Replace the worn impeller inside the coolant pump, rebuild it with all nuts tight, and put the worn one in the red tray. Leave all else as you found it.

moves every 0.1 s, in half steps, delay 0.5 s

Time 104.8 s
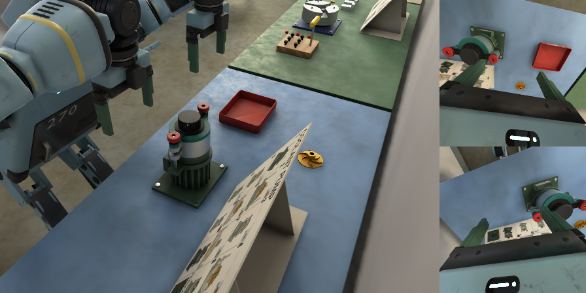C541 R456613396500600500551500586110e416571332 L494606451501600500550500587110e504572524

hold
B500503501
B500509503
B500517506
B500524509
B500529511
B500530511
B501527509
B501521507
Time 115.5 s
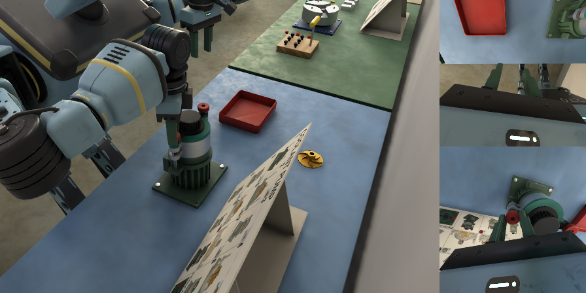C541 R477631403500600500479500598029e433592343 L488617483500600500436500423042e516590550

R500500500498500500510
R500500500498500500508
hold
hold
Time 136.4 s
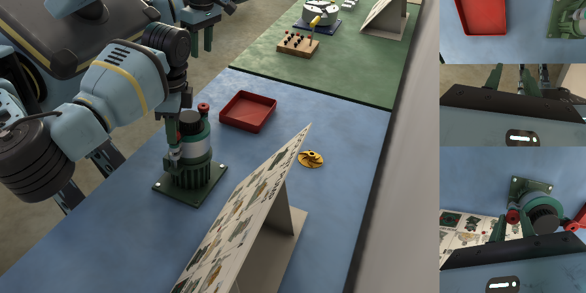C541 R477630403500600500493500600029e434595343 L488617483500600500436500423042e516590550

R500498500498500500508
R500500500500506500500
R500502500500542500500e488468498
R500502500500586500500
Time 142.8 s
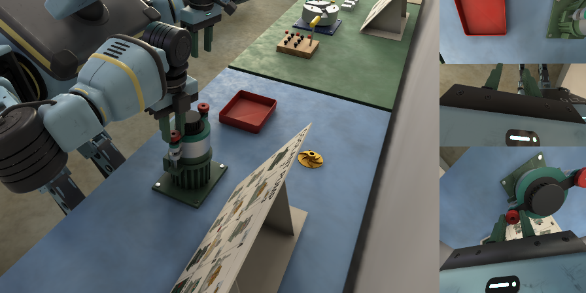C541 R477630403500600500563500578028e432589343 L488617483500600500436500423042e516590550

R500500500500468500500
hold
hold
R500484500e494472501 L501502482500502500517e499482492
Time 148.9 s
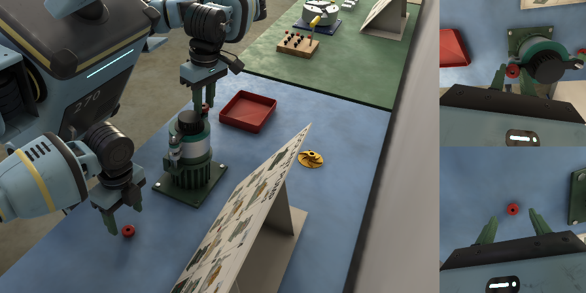C541 R452666373500600500561500579070e392612325 L493630434500600500432500427028e520589505

R500500500500602500500 L500500500502392498500
R500500500500602500500 L500500500502390500500e493476503
R500502498500604500500 L500500498502388500500
R500500500500604500500e498498500 L500500498502388498500e491474503
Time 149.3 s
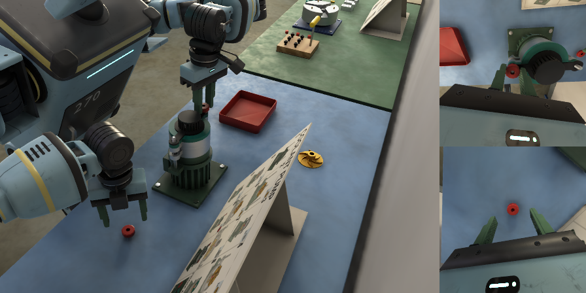C541 R452666373500600501600500505070e392612325 L493630434500600500443500418028e520589505

R500500500502604500500 L500500498502388498500
R500500498500602498500 L500500498502388500500e491472505
R500502498500602500500 L500500498502388500500
R500500500502602500500 L500500498502388500500e488470500
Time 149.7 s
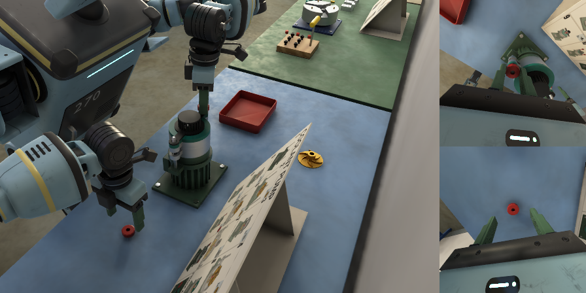C541 R452666373500600500575500434070e392612325 L493630434500600500520500402028e519584507

R500500500502604500500 L501500496502388500500
R500500498500604500500e500498500 L501500496502388500500
R500500498500602500500 L503500496502388500500
R500500500500602500500 L503500496500388500500e486470502
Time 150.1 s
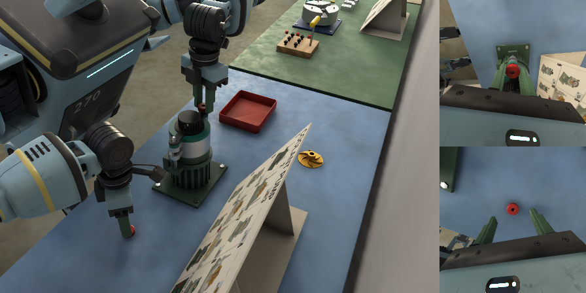C541 R451666373501600500518500402070e392612325 L493630435500600500580500440028e518580507

R500502500502604500500 L503500496500388500500
R502502500502596500500e500496500 L503500496500388498500e482466501
R502500498500560500500 L503500496500388498500
R500500498500522500500 L505500497502388498500e478464498
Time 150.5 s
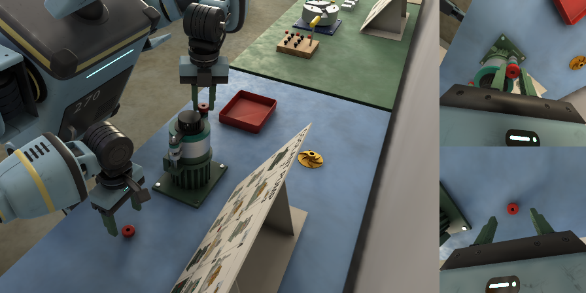C541 R452666373501600500445500417070e391613325 L493630435500600501598500519028e515574508

L504500499502388498500
L504500499502388498500
R502500500 L504500499502388498500e472462495
L504500499502396498500
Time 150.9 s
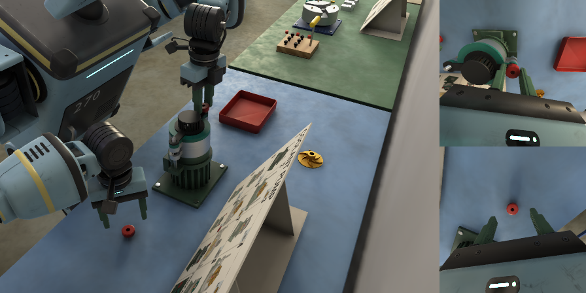C541 R452666373501600500403501475070e391612325 L492630435500600500543500590028e511566508

L504500499502434498500
L504500501502474498500
hold
hold
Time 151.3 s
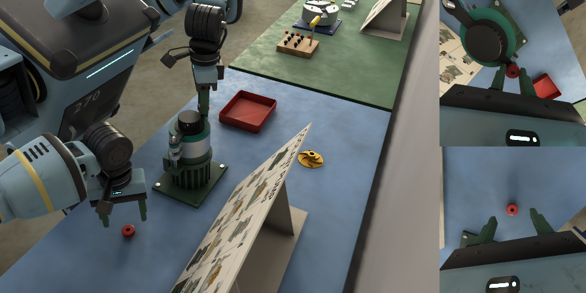C541 R451666373501600500403501477070e391612325 L492630434499600500472500596028e508561509

L504500501502502498510
L504500501502502498509
hold
hold
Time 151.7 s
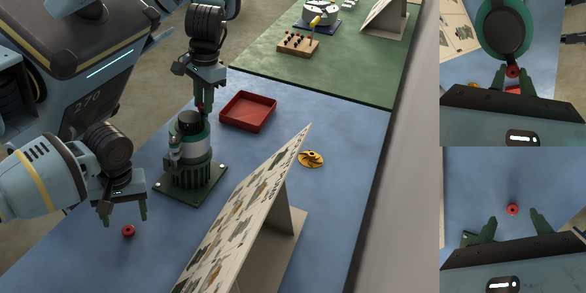C541 R451666373501600500403501476070e391612325 L492630434500600499437500577028e504556508

L498500500500508500500
L498500500500546500500
L500500500500588500500
L502500500500608502500
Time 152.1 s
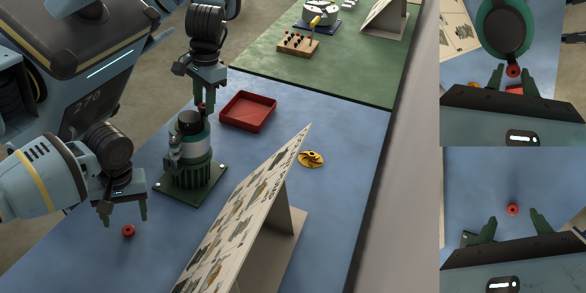C541 R452666373501600500403501476070e391612325 L493630434500600500437500578037e504556508

L502500500500612502500
L500500500500614500500e520534499
L498500500498612500500
L498500500498612502500e516530499
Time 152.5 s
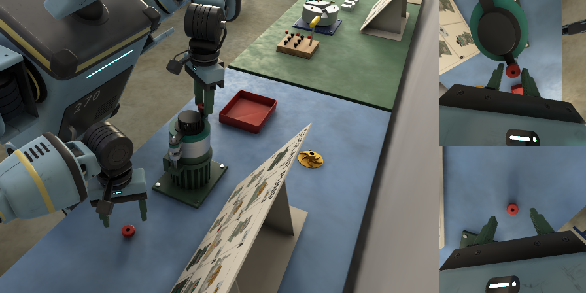C541 R451666373501600500403501476070e391612325 L493630434500600500456500590037e505557508

L500500500500612502500
L502502500500612500500
L500502500500612500500e513528496
L500500500500612500500
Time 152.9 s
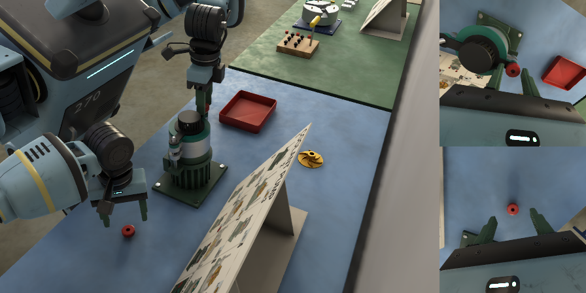C541 R452666373501600500403501476070e391613325 L493630434501600500538499593037e511566508

L500500500498612500500e509524495
L500500500498612502500
L500500500500612500500e509524495
L500500500500612500500
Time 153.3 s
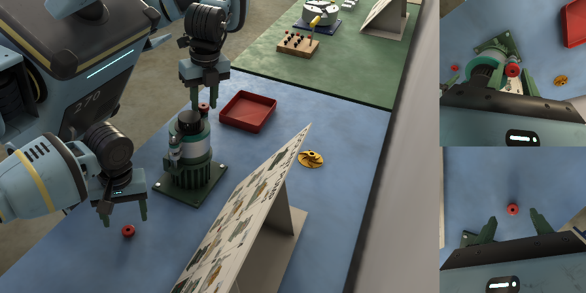C541 R452666373501600500403501476070e391612325 L493630434500600500594500535037e515573508

L498500500500612500500e507522495
L500502500498612500500
L500500500498612502500e505520495
L500500500500612500500
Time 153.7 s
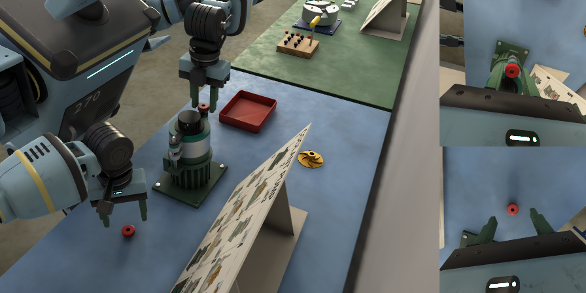C541 R452666373501600500403501476070e391612325 L493630434500600500583500445037e518580507

L500500498500614500500
L500502500500614500500e505522495
L500500500498612502500
L500500500498612502500
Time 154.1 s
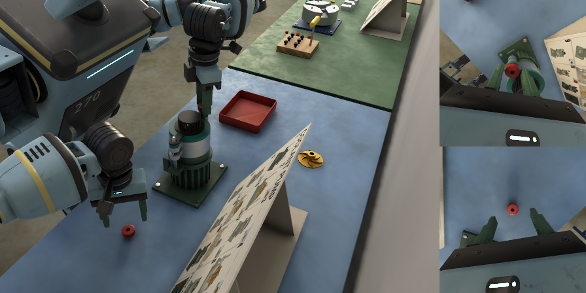C541 R452666373501600500403501476070e391612325 L493630434500600500515500401037e519585506

L500500500500612500500e503518494
L500500500500612500500
L500500500498604500500
L500502500498566500500
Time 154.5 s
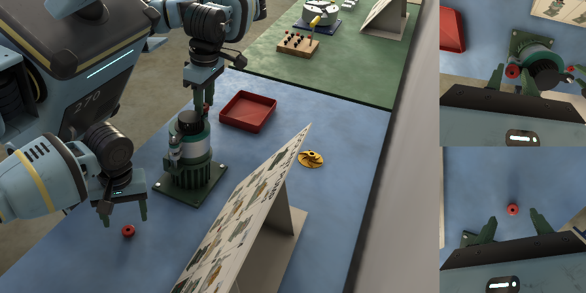C541 R452666373501600500403501476070e391612325 L493630434500600501445501417037e520589505

L500500500500524500500
hold
hold
L500500500500500500463
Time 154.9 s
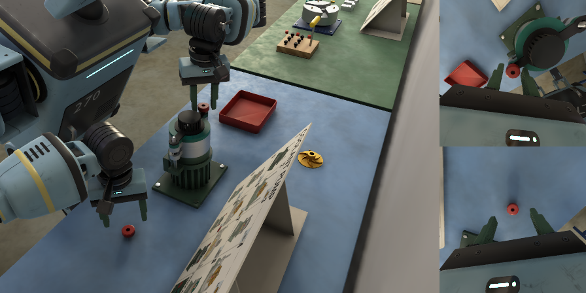C541 R452666373501600500403501476070e391612325 L493630434500600501401500484037e521593504

hold
hold
hold
L502500500500492500500e501494504
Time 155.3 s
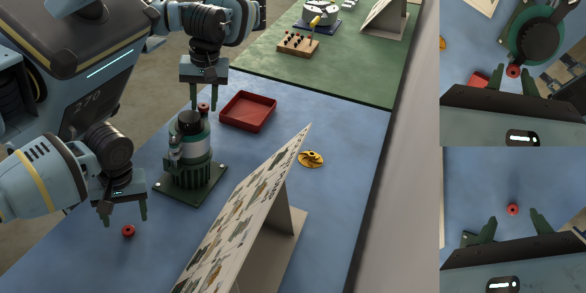C541 R452666373501600500403501476070e391612325 L493630434500600500400500504037e521596503

L502500500500456500500e499488506
L502500500500418500500
L502500500500398500500e497480506
L502500500502394500500
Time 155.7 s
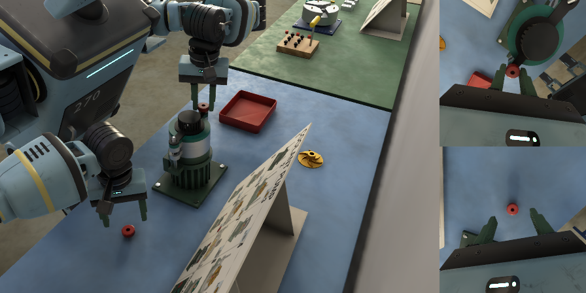C541 R451666373501600500403501476070e391612325 L493630434500600500400500504029e521596503

L502500500502396500500
L500500500502396500500e495478503
L500500500502396500500
L500500500502396500500
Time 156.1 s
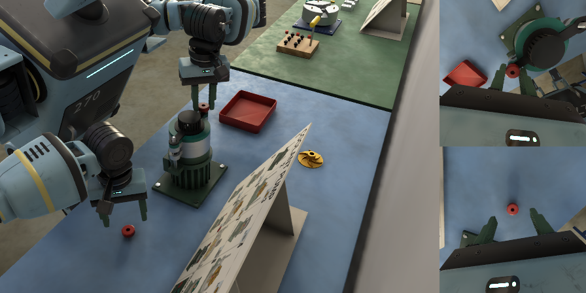C541 R452666373501600500403501476070e391612325 L493630434500600500407500464029e521594504

L500500498502396500500e493474503
L500500498502396498500
L500500498502396498500
L500500498504394501500e493478503
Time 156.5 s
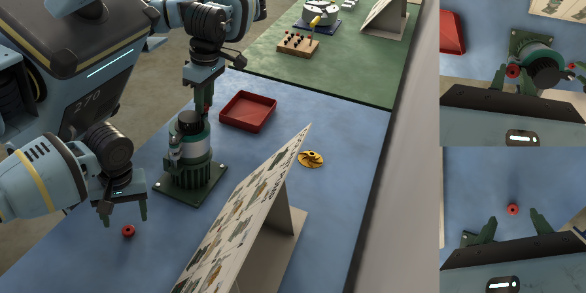C541 R452666373501600500403501476070e391612325 L493630434500600500468500405029e520588506

L500500498502394500500
L500500498502396500500e491474503
L500500498502396500500
L501500496502396500500
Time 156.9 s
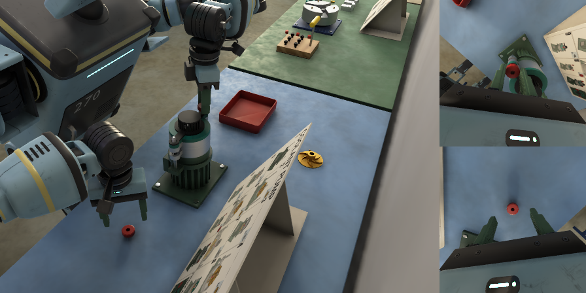C541 R452666373501600500403501476070e391612325 L493630435500600499534499406029e519585507

L501500496502396500500e490474500
L503500496502396502500
L503500496500394500500e487470504
L503500496500394500500
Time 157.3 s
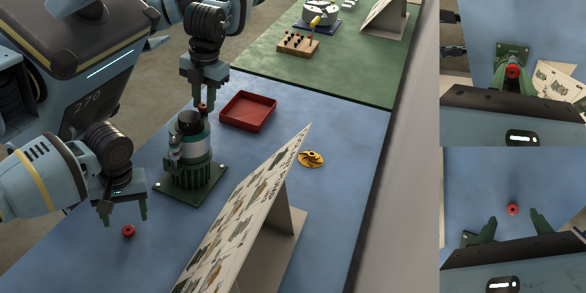C541 R452666373501600500403501476070e391612325 L493630435500600500594499466029e517579508

L503500496500396500500e485470504
L503500496502396500500
L503500496502396500500
L505500497502396498500e480466499
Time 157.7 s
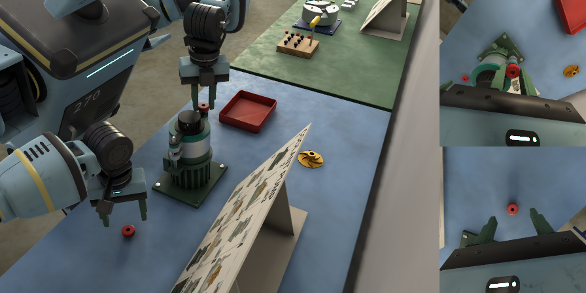C541 R451666373501600500403501476070e391612325 L493630435500600500591500542029e515573508

L504500499502396498500
L504500499502394498500e490484498
L504500499502394498500
L504500499502402498500
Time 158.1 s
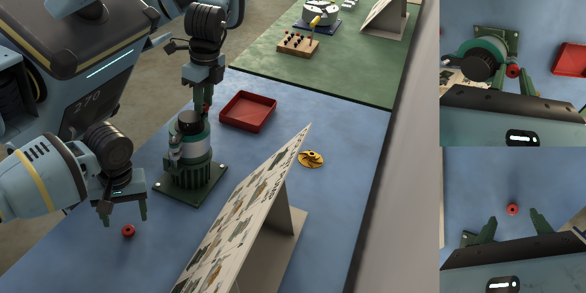C541 R451666373501600500403501476070e391612325 L492630435499600500545500589029e513569509

L504500499502440498500
L504500499502478498500
hold
hold
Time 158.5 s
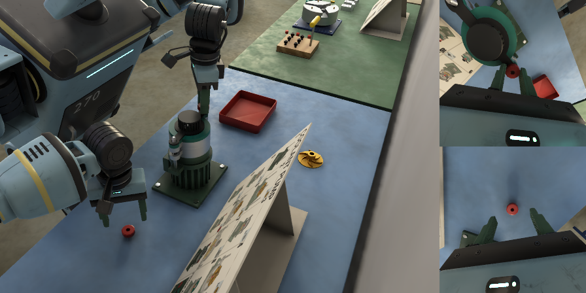C541 R452666373501600500403501476070e391612325 L492630434499600499460500592028e509563509

L504500499502500500510
L504500501502500500508
hold
L500500500
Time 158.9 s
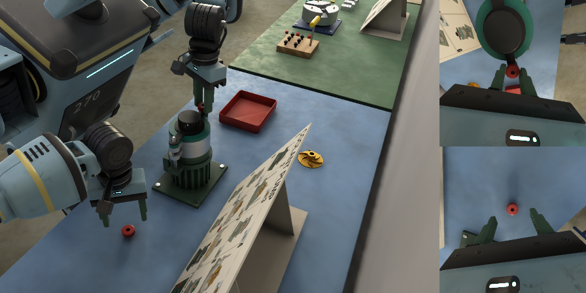C541 R451666373501600500403501476070e391612325 L492630434500600499437500577028e508561509

L498500500500510500500
L498500500500548500500e522536500
L500500500498588500500
L502500500498608500500
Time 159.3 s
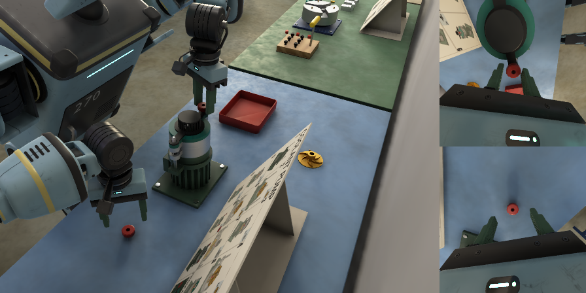C541 R452666373501600500403501476070e391612325 L493630434500600500436500577036e508561509

L500498500498612500500
L500500500500612500500e515528496
L500502500500612500500
L500502498498612500500
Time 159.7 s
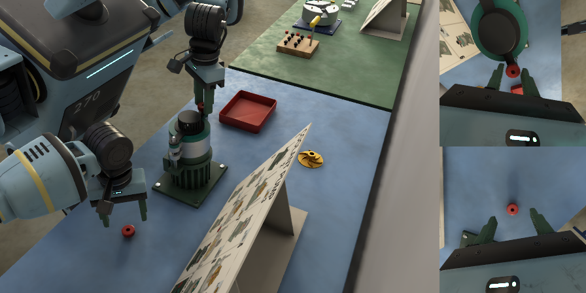C541 R451666373501600500403501476070e391613325 L493630434500600500456500590036e510564509

L500502500498612500500e511528496
L500500500500612500500
L498498500500612500500e507520495
L500500500500610500500e504510499
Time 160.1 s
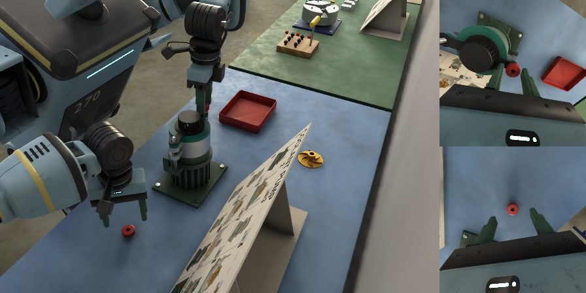C541 R452666373501600500403501476070e391612325 L493629434500600500546500589036e515574508

L500500500498608500500
L500500500498610500500e507520497
L500502500500612500500
L500500500500612500500e507524495
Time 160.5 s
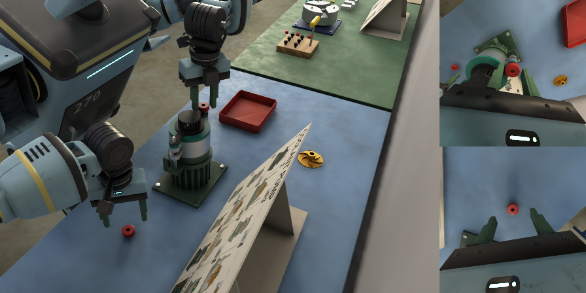C541 R452666373501600500403501476070e391613325 L493629434500600500597500525036e517579507

L500500500498612500500
L500500500498612500500e505518497
L500500500500612500500
L500500500500612500500
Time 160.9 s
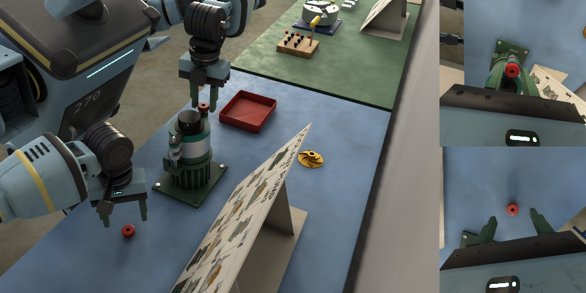C541 R452666373501600500403501476070e391612325 L493629434500600500585500447036e519583506

L500502500498612502500e503522492
L500500500498612502500
L500500500498612500500
L500500500498612500500e501514494
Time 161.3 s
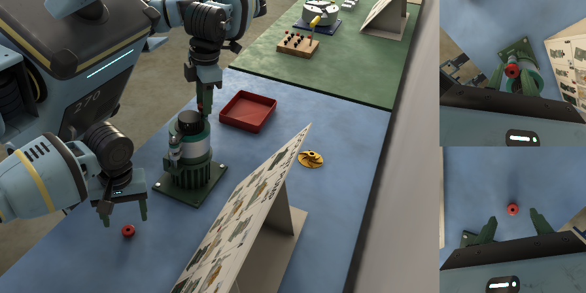C541 R452666373501600500403501476070e391612325 L493629434500600500517500402036e520588505

L500500500498612500500
L500500500498612500500
L500500500498608500500
L500500500500570500500
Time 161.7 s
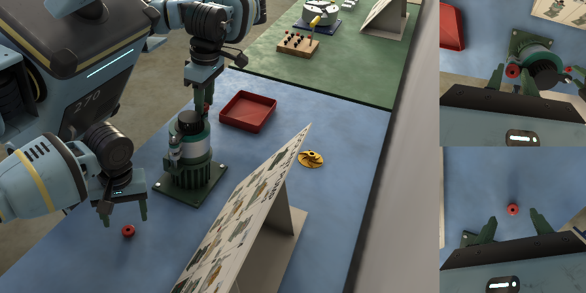C541 R452666373501600500403501476070e391612325 L493629434500600500447500415036e520592504

L500500500500528500500
L500500500
hold
L500500500500498500463
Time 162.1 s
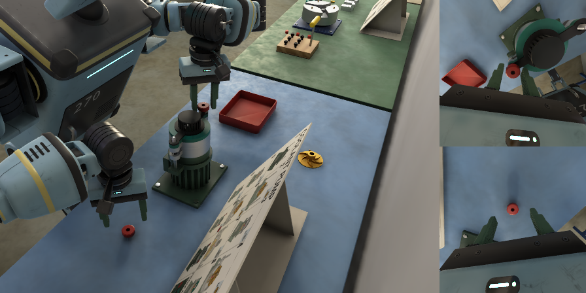C541 R452666373501600500403501476070e391612325 L493629434500600500400500491036e521597503

hold
hold
hold
L502500500500496500500e499488504
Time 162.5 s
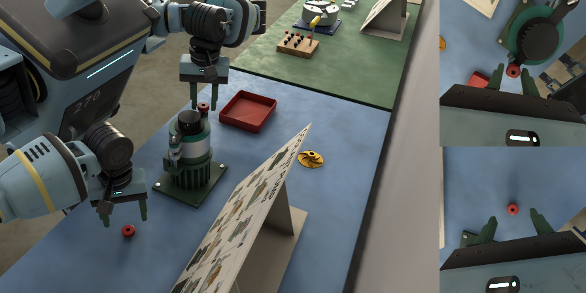C541 R452666373501600500403501476070e391612325 L493629434500600500400500504036e521598502

Re500502500 L502500500500462500500e496460512
L502500500502420498500
L502500500502398498500e495470505
L502500500502394498500
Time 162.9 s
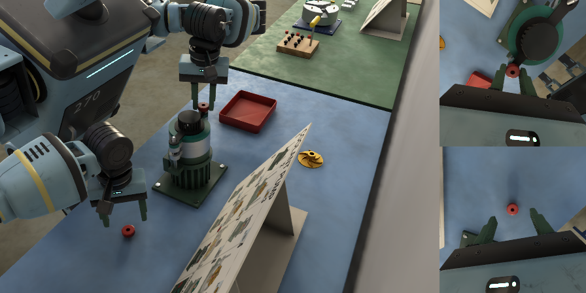C541 R451666373501600500403501476070e391612325 L493629434500600500400500503028e521598502

L502500500502396498500e495472507
L502500500502396498500
L502500500502396498500
L500500498502396498500e494476501
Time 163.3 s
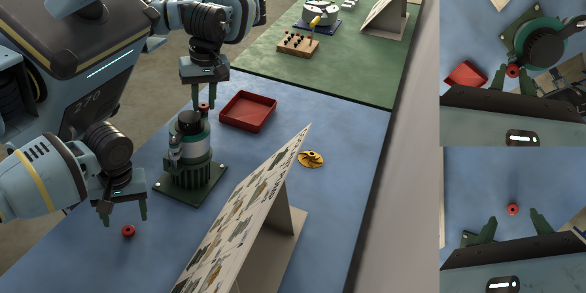C541 R452666373501600500403501476070e391613325 L493629434500600500406500465028e521593504

L500500498502396500500
L500500498502396500500
L500500498502396500500e491472503
L500500498502396500500
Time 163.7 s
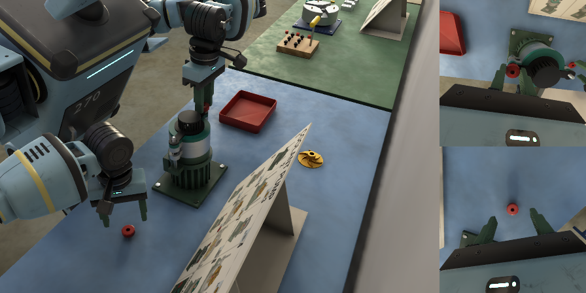C541 R451666373501600500403501476070e391613325 L493629434500600500458500409028e520588506

L500500498502396500500
L500500498502394500500
L500500498502394500500
L500500498502396500500
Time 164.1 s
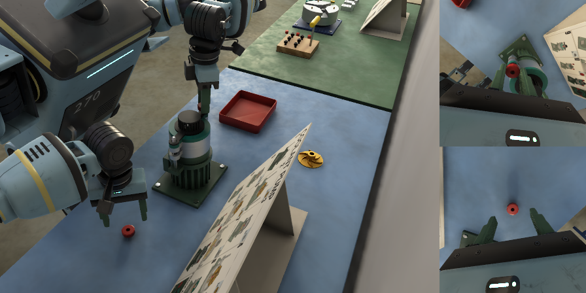C541 R452666373501600500403501476070e391613325 L493629434500600499533499405028e519584507

L503500496502396500500
L503500496502396500500e489474502
L503500496500396500500
L503500496500396500500
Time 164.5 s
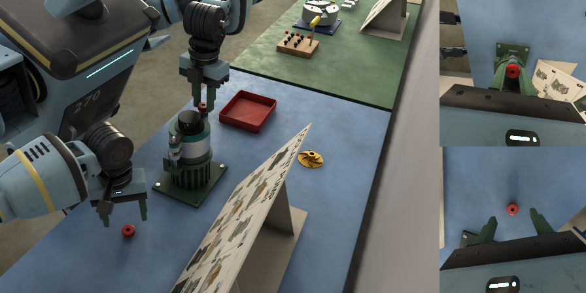C541 R451666373501600500403501476070e391613325 L493629435500600500594499465028e517578508

L503500496500396500500e485470504
L502500498500394498500
L502500498500394498500
L502500498502396498500e482468499
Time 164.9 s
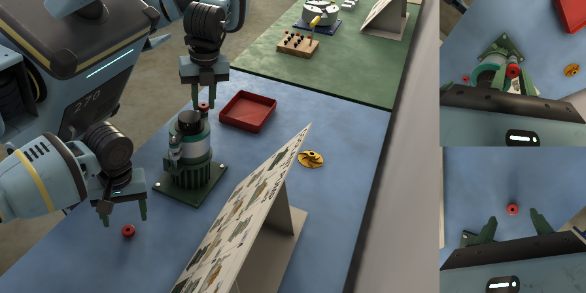C541 R451666373501600500403501476070e391613325 L493629435500600501595500531028e515574508

L504500499502396498500
L504500499502396498500e488482498
L504500499502396498500e498498500
L504500499502400500500
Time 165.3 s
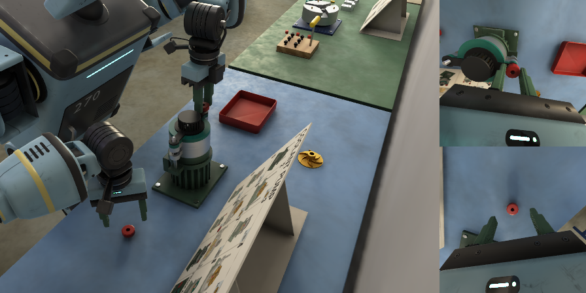C541 R451666373501600500403501476070e391613325 L493629434500600500546500589028e513568509

L504500499502434500500
hold
L502500498500496500500
hold
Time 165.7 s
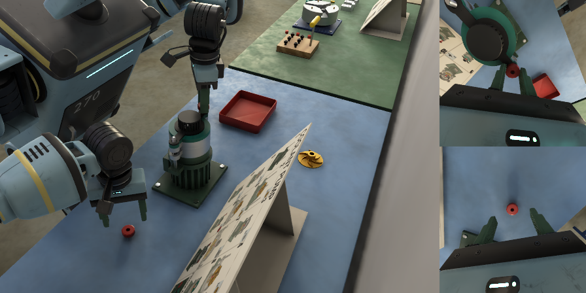C541 R451666373501600500403501476070e391613325 L492629434500600500471500596028e510563509

hold
L502500498500500500510
L504500499500500500508
L502500500
